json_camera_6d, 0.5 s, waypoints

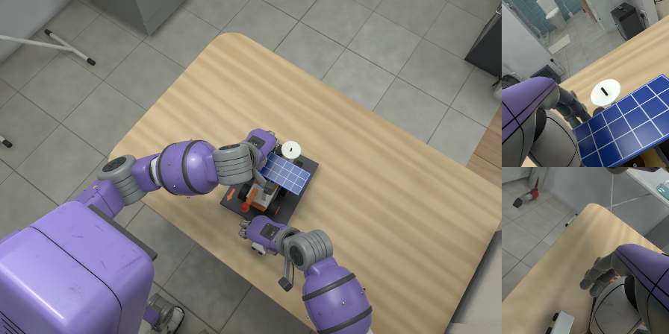R 22 189 973, -1 35 94, -82 -54 19, 62, tips 15 8 125, 24 85 125, 6 85 126, -10 40 66. L 28 -18 965, 0 34 94, -49 82 -29, 61, tips 15 -8 124, 24 -83 125, 7 -84 125, -10 -40 59. Base. Camera 1058, 0 -34 -94
{"right": {"position": [0.022, 0.189, 0.973], "rotation": [-0.576, 0.763, -0.293, -0.817, -0.543, 0.193], "gripper": 0.062, "thumb": [0.015, 0.008, 0.125], "index": [0.024, 0.085, 0.125], "middle": [0.006, 0.085, 0.126], "ring": [-0.010, 0.040, 0.066]}, "left": {"position": [0.028, -0.018, 0.965], "rotation": [0.872, 0.462, -0.161, -0.489, 0.821, -0.294], "gripper": 0.061, "thumb": [0.015, -0.008, 0.124], "index": [0.024, -0.083, 0.125], "middle": [0.007, -0.084, 0.125], "ring": [-0.010, -0.040, 0.059]}, "base": [0.000, 0.000, 0.000]}

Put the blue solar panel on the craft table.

{"right": {"position": [0.023, 0.189, 0.973], "rotation": [-0.576, 0.763, -0.292, -0.817, -0.543, 0.193], "gripper": 0.062, "thumb": [0.015, 0.008, 0.125], "index": [0.024, 0.086, 0.125], "middle": [0.006, 0.085, 0.126], "ring": [-0.010, 0.040, 0.066]}, "left": {"position": [0.028, -0.023, 0.951], "rotation": [0.872, 0.463, -0.162, -0.490, 0.820, -0.295], "gripper": 0.047, "thumb": [0.016, -0.025, 0.123], "index": [0.023, -0.075, 0.125], "middle": [0.006, -0.075, 0.123], "ring": [-0.010, -0.041, 0.057]}, "base": [0.000, 0.000, 0.000]}
